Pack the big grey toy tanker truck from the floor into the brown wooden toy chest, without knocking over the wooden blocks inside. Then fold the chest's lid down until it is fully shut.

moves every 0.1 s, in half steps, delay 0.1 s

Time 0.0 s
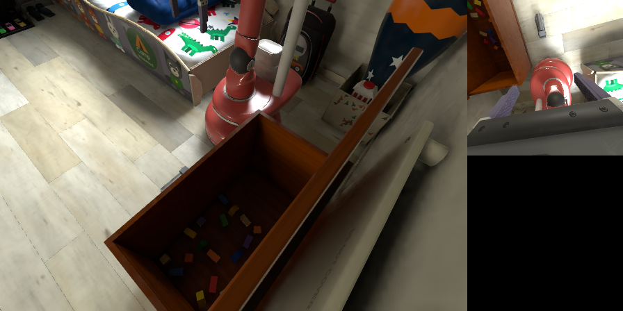C558 R471589421500600500425500566110e525560482

R499500502
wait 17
R494526495
R488554487
R482580480498500501500
R477594480
R475602480498500501500
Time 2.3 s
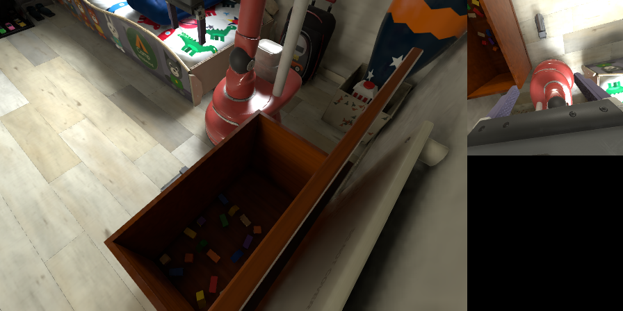C558 R469600418500600500425500566110e525560482

R475606478496500501500
R477606478
R479606479
R479606479497500503500
R479606479
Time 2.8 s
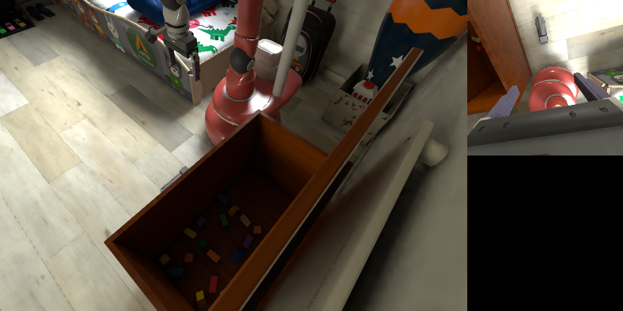C558 R463628412499600498425501566110e521559478

R480604481497500503500
R480606481496500501500
R478606484496500501500
R478606484497500503500
R480604481495500504500
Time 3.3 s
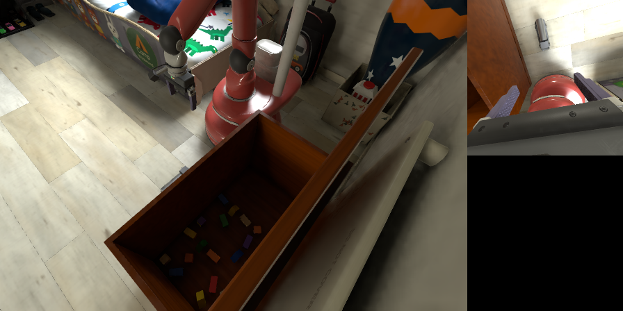C558 R457657407498600496425501566110e510559467

R482606480495500504500
R482606482497500503500
R482606482497500503500
R482606482495500504500
R482608482495500504500
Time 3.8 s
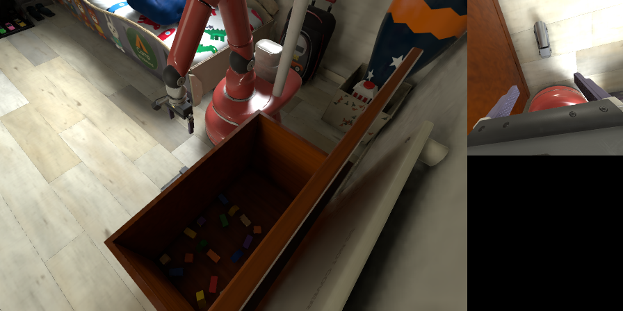C558 R452687402495600494425501566110e494564451

R482608482495500504500
R484608482495500506500
R485606484495500506500
R485606486495500504500
R485606486493500504500
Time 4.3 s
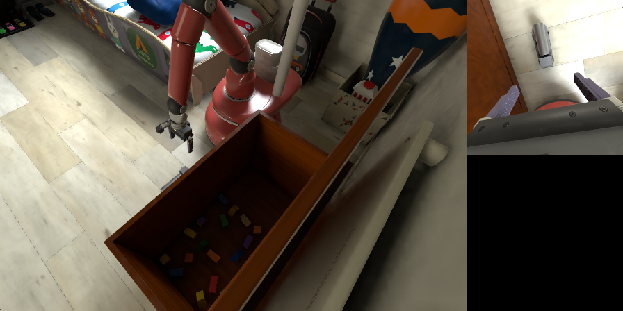C558 R448716397492599490425500566110e477579431

R485606486493500506500
R485604486495500506500
R485598486495500506500
R490580488
R493558492497500503500
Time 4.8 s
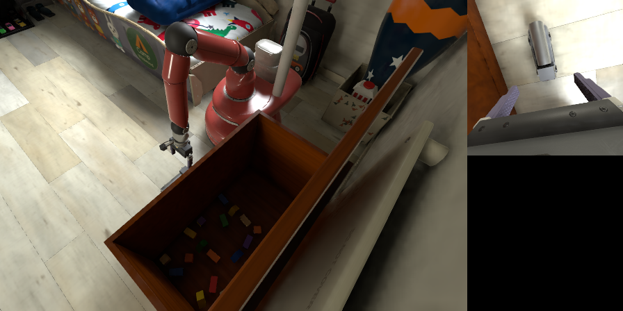C558 R443745393488598486425500566110e463601416

R496530495
R499510498
hold
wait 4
R498496501
hold
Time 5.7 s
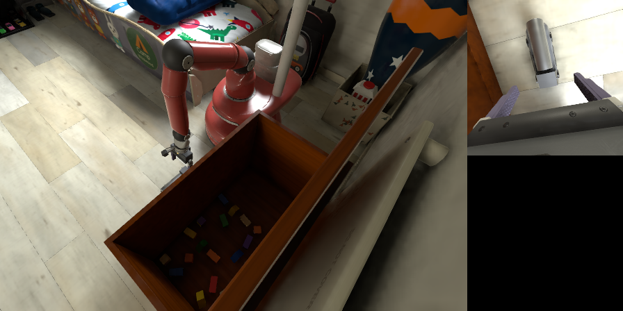C558 R443753392486598485425500566110e461609412

hold
hold
R490518488
R480538477500500500489
R474554468
R471562465498500501489
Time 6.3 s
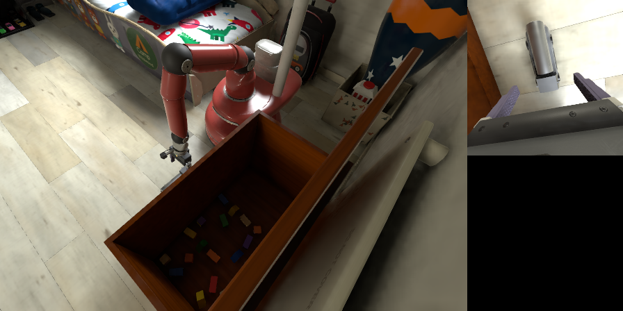C558 R440757389486598485425500566102e459613411

R474564468
R480558475500498500500
R486548481
R490540488
R494534493
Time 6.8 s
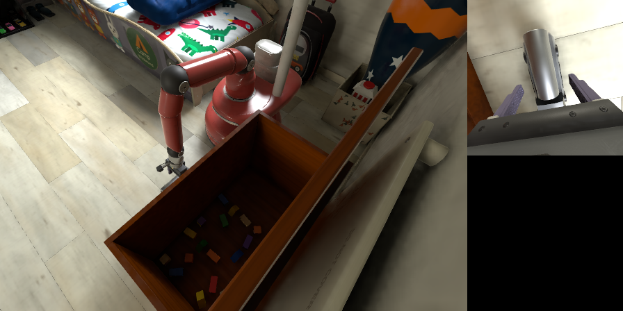C558 R434773382487598485425500566091e455630406

R496528495498500501503
R499514498
R500504500500500500494
hold
R500498500500500500460
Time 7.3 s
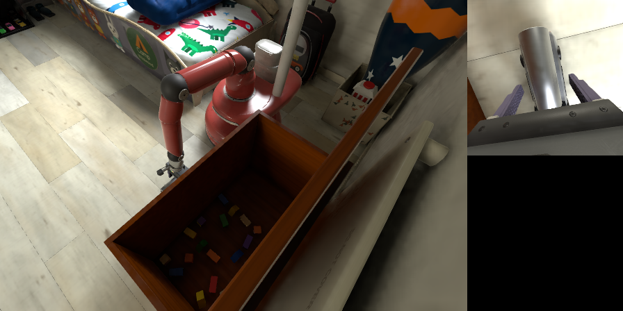C558 R433779381487598485425500566088e454636405

R500498500498500501460
R500498500498500501460
R500498500500500500460
R500498500500500500460
R500498500500500500490
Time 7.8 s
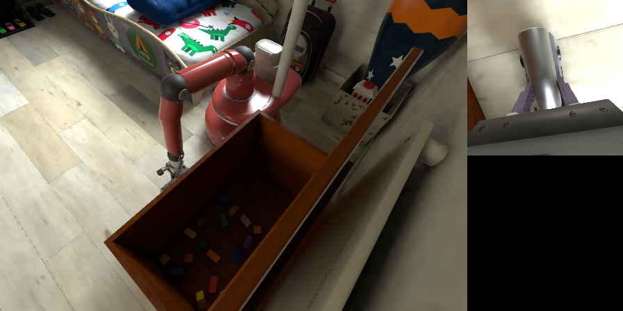C558 R433779381486598484425500566046e454636405

R501498502500500500490
R501498502500500500490
R500498500
hold
hold
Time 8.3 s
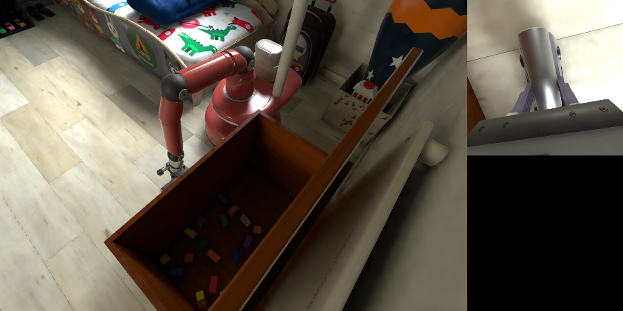C558 R433779381486598484425500566046e454636405

hold
hold
R500474500
R500448500
R501424498
R506410498500498500500
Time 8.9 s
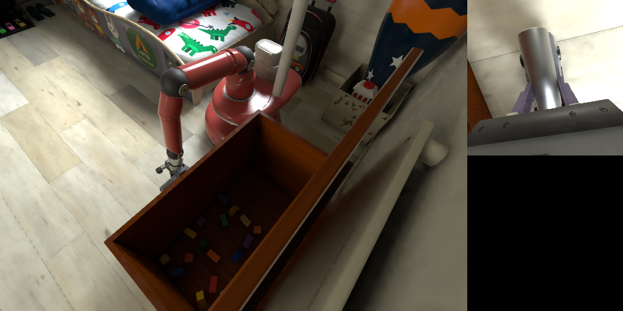C558 R433772381486598484425500566046e455631406

R508400500
R511400501500498500500
R511404501500496500500
R511408501
R509422502500498500500
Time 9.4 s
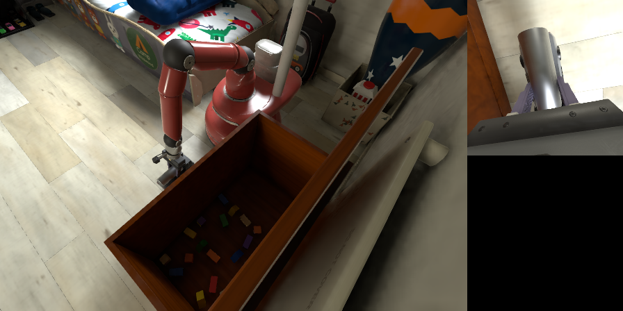C558 R436747380486598484423500564046e462609411

R508438500498498501500
R504466499
R500486500
hold
hold
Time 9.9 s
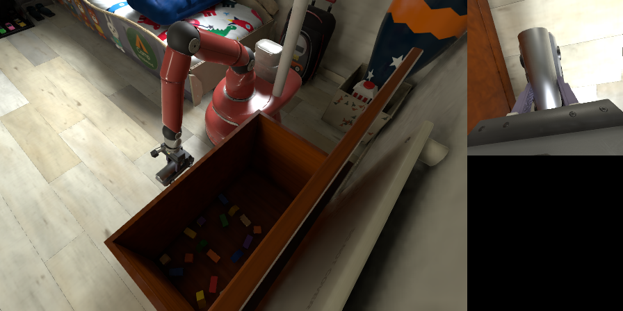C558 R437736380486598483422500563046e466598416

R506468500500498500500
R514434498
R518406497499496502500
R520396498499494502500
R522388497498494501500
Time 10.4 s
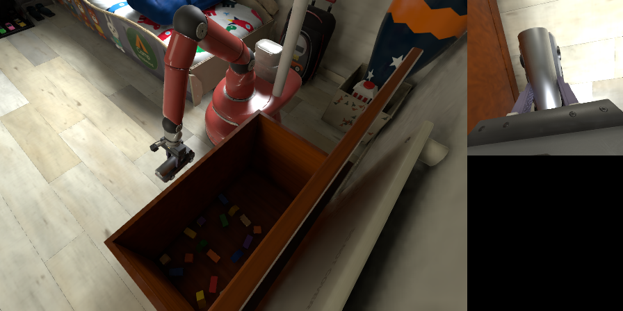C558 R440722380486597482421499561046e472589421

R525388499500494500500
R525388499501494502500
R526390496499494502500
R529390493499494502500
R533390490498494501500
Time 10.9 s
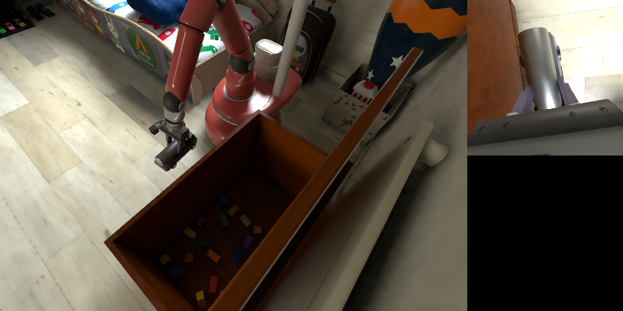C558 R447693379485597481417499556046e488572436

R536390487498492501500
R539392484499492502500
R546398480499492502500
R555402475498492501500
R563408473500490500500
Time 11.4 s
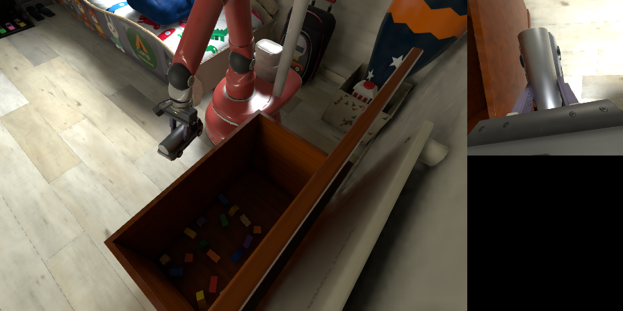C558 R458665375485597479414498551046e502563451

R570414468500488500500
R581426463500486500500
R586438459500486500500
R591450456500486500500
R593462455502484499500
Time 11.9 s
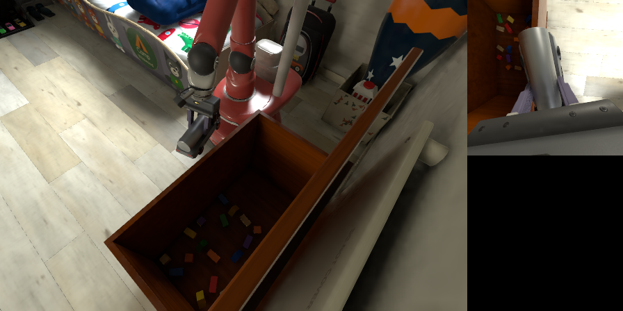C558 R479645365487597478408497540046e509561457

R598478452501484498500
R600494451501482498500
R598514452502480499500
R595530455502480499500
R588548461501480498500
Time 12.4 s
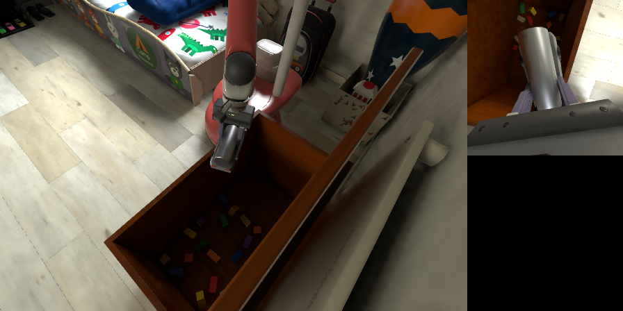C558 R505644351492597479403497524046e511562449

R582562467501478498500
R574576474502478499500
R566582478500480500500
R560588484499480498500
R555592488501480498500
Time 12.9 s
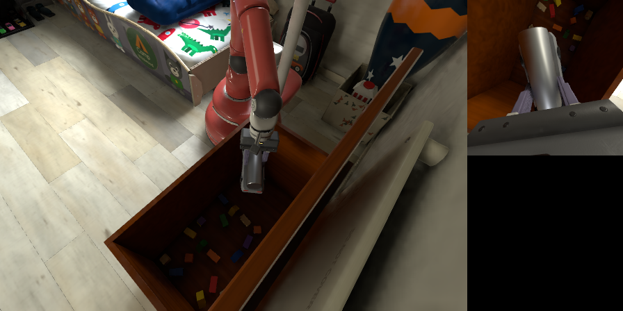C558 R525664342497598479400498505046e512568434

R551598489502480499500
R548600492500482500500
R543600496500482500500
R541600498499482498500
R537602499499482498500
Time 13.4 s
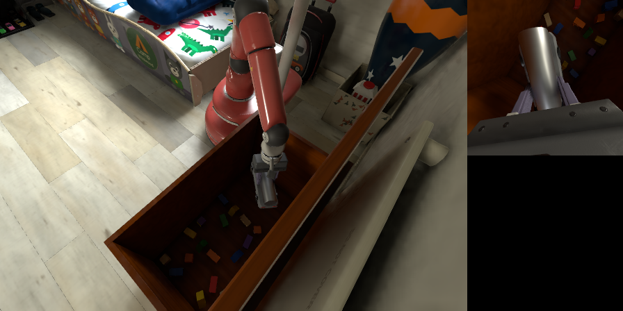C558 R539692339501598480401498487046e515578418

R534602500500482500500
R532602503500482500500
R530600503499484498500
R529602506499484498500
R527604506500486500500
